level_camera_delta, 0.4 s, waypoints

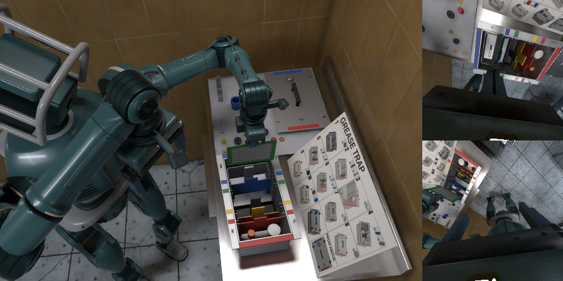R -138 581 335, 0 100 0, -58 0 -82, 110. L 56 850 566, 0 100 0, 12 0 -99, 2. Base. Camera 1144, -6 83 56, 100 7 0

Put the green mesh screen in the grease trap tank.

R500500500 L505520436500499499498 B500500500
